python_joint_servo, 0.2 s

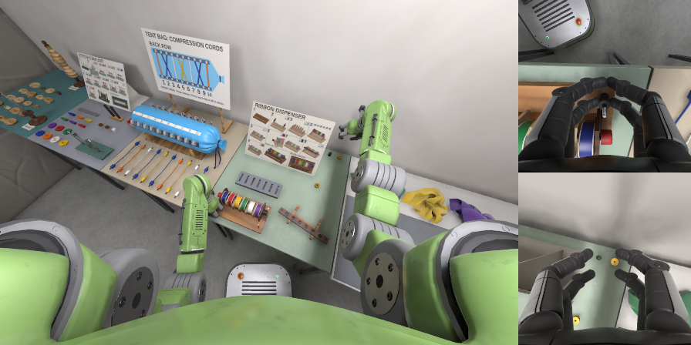R joints 23 36 40 19 32 -80 95, 729 -441 192, 47 -5 -88, -12 -99 -1, 31, tips 18 -23 146, 18 23 146, -18 23 146, -18 -23 146. L joints 3 -22 31 94 133 130 17, 385 216 38, 0 1 -100, 39 92 1, 0, tips 18 9 143, 18 -4 142, -18 -14 145, -18 14 145. Torso joints 804. Base. Head 0 57. Camera 104 -1 817, 54 0 -84, 0 -100 0
right.servo_j([0.410, 0.622, 0.698, 0.333, 0.551, -1.402, 1.658])
right.gripper.move(0.031)
right.move_thumb(0.018, -0.023, 0.146)
right.move_index(0.018, 0.023, 0.146)
right.move_middle(-0.018, 0.023, 0.146)
right.move_ring(-0.018, -0.023, 0.146)
left.servo_j([0.056, -0.390, 0.548, 1.646, 2.317, 2.265, 0.299])
left.gripper.move(0.000)
left.move_thumb(0.018, 0.009, 0.143)
left.move_index(0.018, -0.004, 0.142)
left.move_middle(-0.018, -0.014, 0.145)
left.move_ring(-0.018, 0.014, 0.145)
torso.move(0.804)
base.move(0.000, 0.000, 0.000)
head.move(0.002, 0.999)

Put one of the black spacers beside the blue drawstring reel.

right.move_thumb(0.018, -0.024, 0.146)
left.servo_j([0.058, -0.393, 0.543, 1.649, 2.323, 2.256, 0.304])
left.move_index(0.018, -0.003, 0.142)
left.move_middle(-0.018, -0.003, 0.141)
left.move_ring(-0.018, 0.004, 0.141)
head.move(-0.001, 0.999)
